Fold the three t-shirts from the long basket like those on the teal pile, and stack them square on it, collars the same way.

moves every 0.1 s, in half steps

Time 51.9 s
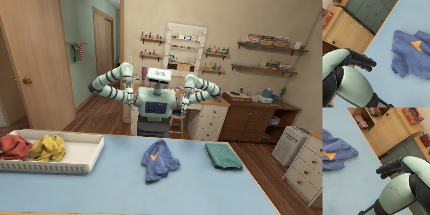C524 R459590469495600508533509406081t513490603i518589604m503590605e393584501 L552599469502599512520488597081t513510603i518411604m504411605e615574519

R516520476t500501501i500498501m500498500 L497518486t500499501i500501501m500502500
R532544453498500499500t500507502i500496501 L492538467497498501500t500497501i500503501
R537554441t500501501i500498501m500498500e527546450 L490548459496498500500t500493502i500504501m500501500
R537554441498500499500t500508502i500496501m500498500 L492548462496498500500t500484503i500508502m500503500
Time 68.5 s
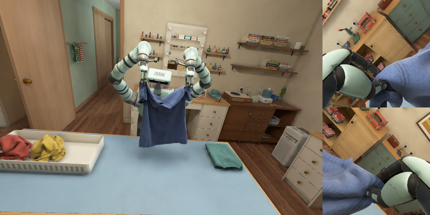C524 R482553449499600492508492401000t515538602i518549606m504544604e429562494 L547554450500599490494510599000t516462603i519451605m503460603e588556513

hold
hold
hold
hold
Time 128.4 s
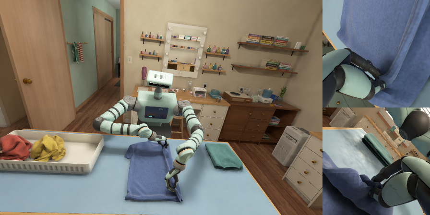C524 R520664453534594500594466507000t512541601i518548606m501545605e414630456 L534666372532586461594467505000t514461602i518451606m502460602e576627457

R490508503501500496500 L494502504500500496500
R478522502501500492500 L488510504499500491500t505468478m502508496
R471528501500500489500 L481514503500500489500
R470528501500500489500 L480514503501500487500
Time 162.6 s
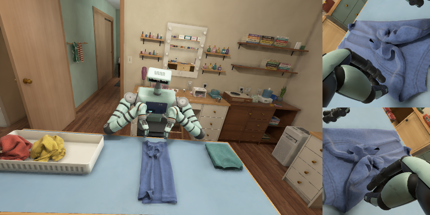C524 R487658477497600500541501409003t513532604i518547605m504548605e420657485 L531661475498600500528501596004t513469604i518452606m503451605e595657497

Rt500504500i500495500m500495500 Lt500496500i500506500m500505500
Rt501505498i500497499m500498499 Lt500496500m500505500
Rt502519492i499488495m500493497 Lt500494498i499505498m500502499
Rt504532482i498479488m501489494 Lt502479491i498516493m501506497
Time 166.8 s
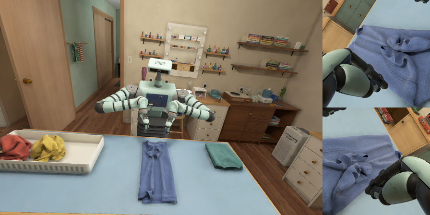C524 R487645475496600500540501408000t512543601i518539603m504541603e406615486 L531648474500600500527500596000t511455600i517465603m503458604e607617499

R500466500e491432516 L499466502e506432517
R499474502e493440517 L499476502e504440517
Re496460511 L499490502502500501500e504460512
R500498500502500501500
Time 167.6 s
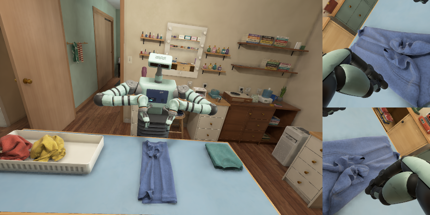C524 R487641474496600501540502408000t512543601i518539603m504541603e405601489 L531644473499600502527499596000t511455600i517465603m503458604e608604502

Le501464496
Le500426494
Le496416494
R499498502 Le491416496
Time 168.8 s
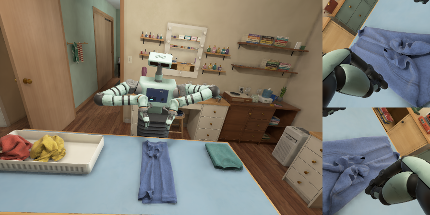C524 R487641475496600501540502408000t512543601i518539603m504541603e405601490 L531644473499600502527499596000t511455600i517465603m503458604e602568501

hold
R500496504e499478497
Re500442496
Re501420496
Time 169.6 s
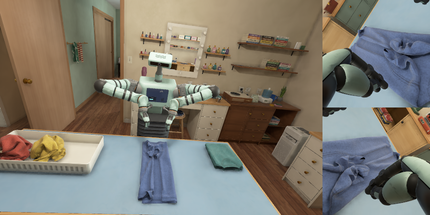C524 R487641475496600500540502408000t512543601i518539603m504541603e407576489 L531644473499600502527499596000t511454600i517465603m503458604e602568501

Re526426506
Re517454505
Lt507475481
hold
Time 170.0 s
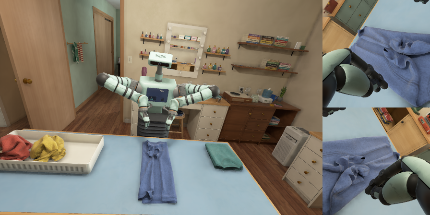C524 R487641475496600501540502408000t512543601i518539603m504541603e411566490 L531644474499600502527499596000t511454600i517465603m503459604e602568501

hold
hold
R500508504498500499500t506527481i497481488m500490494 L500506504t507477483i497518488m502510494
R501520507t504516490i498489493m500495497 L500516506498502499500t504488493i499509495m501506497
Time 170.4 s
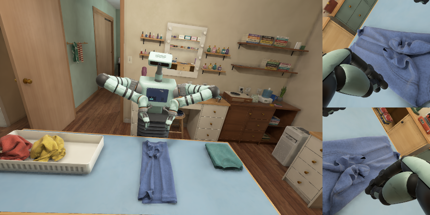C524 R487643475497600500540501408000t512543601i518539603m504542604e411567490 L531646474499600501528499596000t511453600i517465603m502459604e602569501

R501524507499498497500t502494501i500504500m499506501 L499518504t502509502i501492501m501495500
R500524506t501489503i500507502m499505502 L499518504497500501500t502514505i501490502m501495501
R500524506t501484503i499511502m500510502 L500518506t502519505i501485503m501492501
R500524506t501490503i500505501m500504501 L500518506497500501500t501515505i500489503m501496501
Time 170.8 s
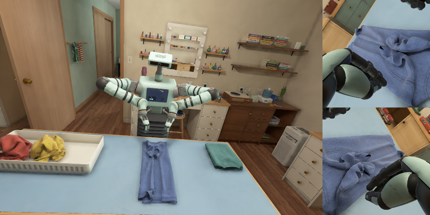C524 R487649476498600500541501409005t512531604i518549605m503549605e411572488 L531650474499600500528500596000t511456600i518459603m503454604e601573499

R500522506499500497500t501490501i500508500m500507500 L500518506t501521505i500486503m500490501
R501526507t500488500i500511500m500510500 L500522506497502501500t502524505i500481503m500488501
R501546509t500484500i499515500m500515500 L500542506t503524503i501479502m500484501
R499560508t500488500 L500558504i500487500m500488500
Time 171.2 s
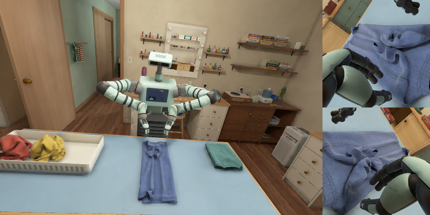C524 R488658477499600500541500409031t513518604i518562605m503561605e412579486 L530659475498600498529502596030t513481605i518439606m503439606e601579498

R500540506i500506500 L501540503
R500512504
L500498504
hold
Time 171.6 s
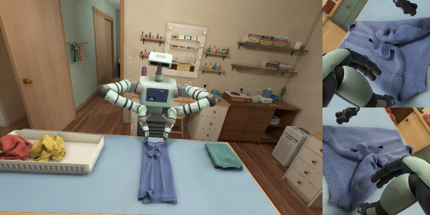C524 R488662478499600499541500409039t513513604i518565605m503565605e412584486 L531662475498600498529502596039t513486605i518435605m503435605e601584497

R499500502 L499500502
R500514500 L499514502
R500530500 L499530502
R499536502 L499536502
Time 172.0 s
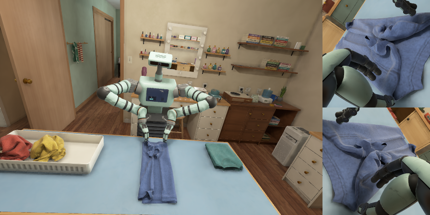C524 R488667477499600500541500409040t513513604i518565605m503565605e412588485 L530667475498600499529502596039t513486605i518435605m503435605e600587496

R499536502 L499538502
R499536502 L499538502
R500534504 L499534502
R501520503 L501518503
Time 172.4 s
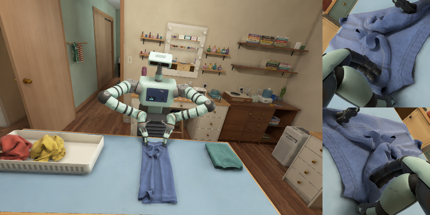C524 R488675477499600499541500409040t513513604i518565605m503565605e413595485 L530675475498600498529502596039t513486605i518435605m503435605e600595496

R499504502 L501504503
hold
hold
Rt500504500i500497500m500497500 Lt500496500i500502500m500502501
Rt500506500m500499500 Lt500492499i500504500m500502500
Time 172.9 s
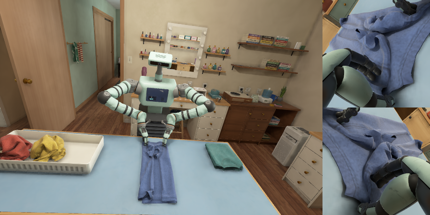C524 R488675477499600499541500409039t513514604i518565605m503565605e413596485 L530675475498600498529503596038t513486605i518435605m503435605e600596496

Rt501519496i499488498m500494499 Lt502476494i500515497m500507498
Rt500502500i500498500m500499500 Lt503465486i499524493m501512496
Rt501508499i500493499m500496500 Lt503473489i499520494m501511497
Rt501509497i500492498m500495499 Lt501490497i500509498m500507500
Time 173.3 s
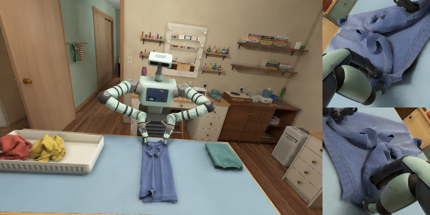C524 R488675477499600499541500409024t513523604i518559605m503562605e413596485 L530676475498600498529502596003t514462599i517449602m504445602e600596496

Rt501513497i500491498m500494499 Lt500498501i500505500m500502502
Rt502519493i499486496m500491498 Lt499501501i500503500
Rt502518492i499487496m500491498 Lt500498500i500505499m500503500
Rt503522488i499483493m501489497 Lt500495499i500507498m500504499
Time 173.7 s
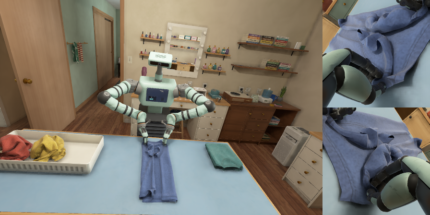C524 R487675477499600499541500409001t514537600i517549603m503553603e413596485 L530676475498600498529502596003t514464601i517449604m504447604e600596496

Rt503523487i500482492m501490497 Lt500492497i500509497m500505499
Rt504525485i501480491m500491497 Lt502480490i499517493m500509497
Rt505526484i503478490m500491497 Lt504474483i499522489m500511495
Rt505527483i501477489m500490496 Lt504473483i499523489
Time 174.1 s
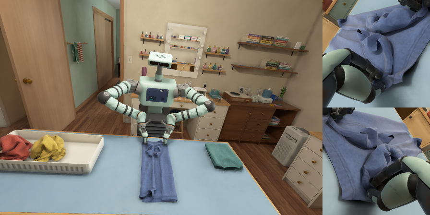C524 R487675477499600499541500409000t514538601i517550604m504549603e413596485 L530676475498600498529502596000t514462601i517450604m503451603e600596496

Ri500476488m501489495 Lm501510496
Rt504528482i500475488 Lt504473483i499524488m501510496
Rm500489495 Lt504472482i499525488m501510496
Rt504529481i499475487 Li498525487m500511495
Rm500488495 Li498526487
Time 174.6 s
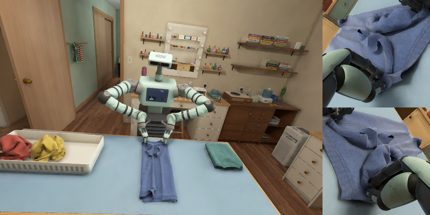C524 R487675477499600499541500409000t514537601i517549605m503548604e413596485 L530675475498600498529502596000t515462601i518450605m504451604e600596496

Ri499474487 Lt504471481m500512495
Rt504530480i499474486
Li498526486
Rt504531480m499488494 Lt503470480m500512494
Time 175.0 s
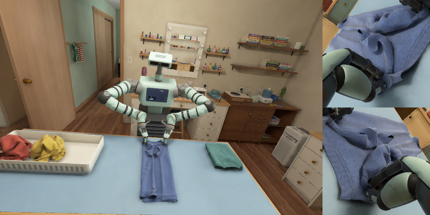C524 R487675477499600499541500409000t515537602i517549605m505548604e413596485 L530675475498600498529502596000t515462602i518450605m504452604e600596496

hold
hold
R502470486504500501500 L502472486505498498500
R504440469507502503500i499474486 L502444468510496497500
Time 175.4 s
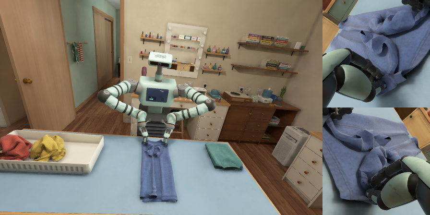C524 R488671475498600501541502409000t514537602i517549605m502547604e413593485 L531672473499600501528500596000t515462602i518450605m504453604e600593496

R503430460509502504500 L502434458510498497500i498527486
R503434456509502506500t504532479 L502434453508498497500
R506436448507502505500i499473485 L503436450508498497500
R505438444507502503500 L505440446508498497500t504469480
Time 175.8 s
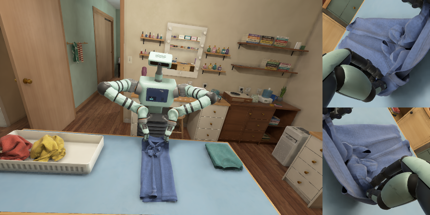C524 R488656464495600508539509408000t514537602i517549605m502547604e414579485 L531658462501600507526492596000t515463602i518450605m504453604e599580496

R505444439507504503500 L504444441507496499500
R507448436506504502500 L504448437506496500500t504469479
R507452434504502501500 L504454432504498500500t504469479i498528485m500512494
R507458429502502501500 L502460430503498499500
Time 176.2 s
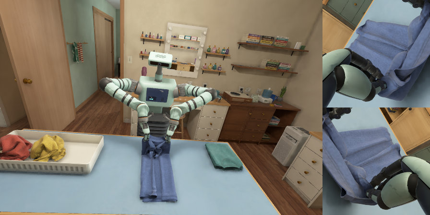C524 R490646449493599513537514408000t514537602i517549605m502547604e417572485 L532648447502599512524488596000t515462602i518450605m503455604e596573496

R505466424 L503466428t504468479
R505470429498502499500m502488494 L506472431498498499500
R502482458 L504484458498498499500
Lt504468478i498529484m502509495
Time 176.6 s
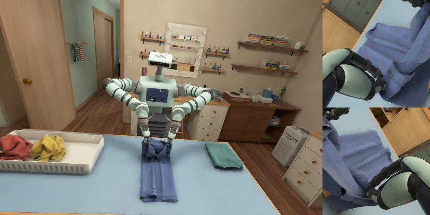C524 R491641437494599513536514408000t514537602i517549605m500546604e421572484 L533643435502599513523487596000t515462602i518450606m502457603e592573494

hold
L500496504
hold
hold
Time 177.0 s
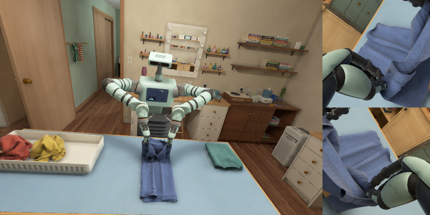C524 R491641437494599512536514408000t514537602i517549605m500546604e421572484 L533643435502599512523488597000t516462602i518450606m504456604e592573494

L500500500
R499500502 L500500500
R499498502
hold
hold
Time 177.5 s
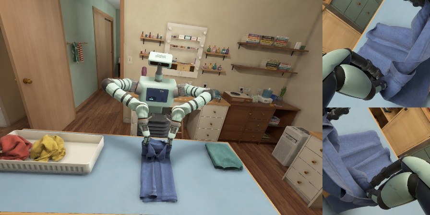C524 R491641437494599512536514408000t514537602i517549605m500546604e421572484 L533644435502599512523488597000t516462602i518450606m504456604e592573494

hold
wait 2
B504500500
B514500500
R501500498502500501500 B528500500
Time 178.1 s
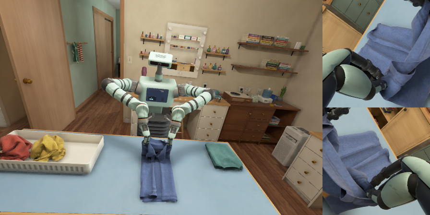C524 R491640435494599512536513408000t514537602i517549605m500546604e421573481 L533643433502599512523488597000t516462602i518450606m504456604e592573491

B538500500
B543500500
B541500500
B531500500
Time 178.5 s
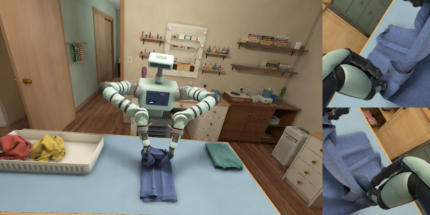C524 R492643415494599514536515408000t514537602i517549605m500546604e423573463 L535645413502599513523487596000t516462602i518450606m504456604e593574473

B517500500
L499486519
hold
hold
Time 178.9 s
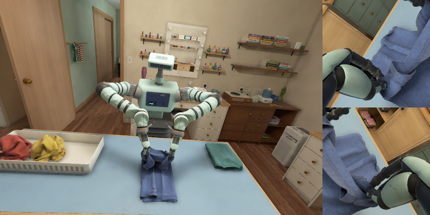C524 R492641413494599512536514408000t514537602i517549605m500546604e422572459 L535643411502599512523488597000t516462602i518450606m504456604e594573470

hold
hold
hold
hold
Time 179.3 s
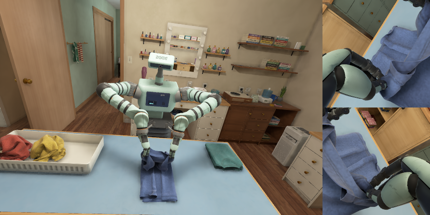C524 R492642412494599513536515408000t514537602i517549605m500546604e423573459 L535644410502599513523487597000t516462602i518450606m504456604e593573469

hold
hold
hold
hold
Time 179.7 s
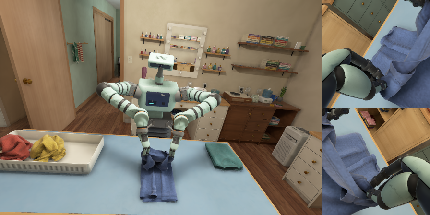C524 R492641412494599513536514408000t514537602i517549605m500546604e423572459 L535644411502599512523488597000t516462602i518450606m504456604e594573469

hold
hold
R502500479506502502500 L503498482505498498500
R503504456511504504500 L506500459512494498500
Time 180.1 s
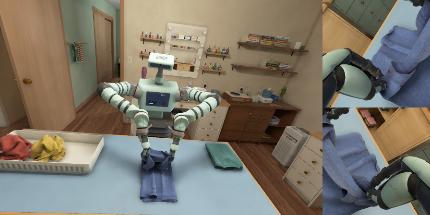C524 R492641410493599515535516408000t514537602i517549605m500546604e425573458 L535644409503599514522486596000t516462602i518450606m504456604e592574469

R502506447513506505500 L508504449514494497500
R500508446513506505500 L510504448514494497500
R501506449513506505500 L509500450514494497500
R501502455511506504500 L507498455512494496500
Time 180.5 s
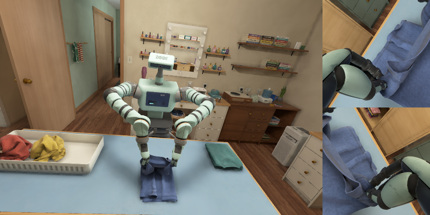C524 R493643398490596527530528409000t514537602i517549605m500546604e436579455 L537645397503596526517473595000t516462602i518450606m504456604e582579464

R499500476507502503500 L503498475
hold
hold
hold
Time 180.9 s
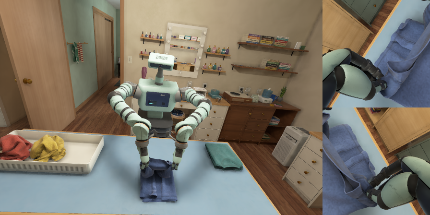C524 R493643395489595530529532410000t514537602i517549605m500546604e440582454 L537645394504596529515471594000t516462602i518450606m504456604e578581463

L501496503500500500500
hold
hold
hold
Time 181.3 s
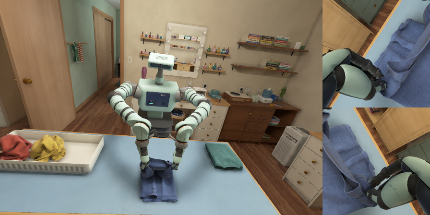C524 R493644395489595530529532410000t514537602i517549605m500546604e440582454 L537645394504596529515471594000t516462602i518450606m504456604e578581463

hold
R501506503e504526495 L499506504e500526496
R502524501e496558490 L499524502e506558490
R500542500e489580485 L502542501502500501500e512580486
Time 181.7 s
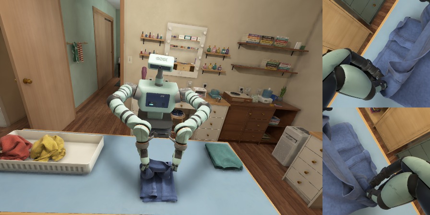C524 R493648395489595530529532410000t514537602i517549605m500546604e439587453 L537650394504596529515471594000t516462602i518450606m504456604e579587462

R498550499502500501500e487584484 L500552500e514584486
R498548499e489578485 L499548502e512578486
R499538504e489568485 L500536504e512568486
R500528506e489562485 L500526504e512560486
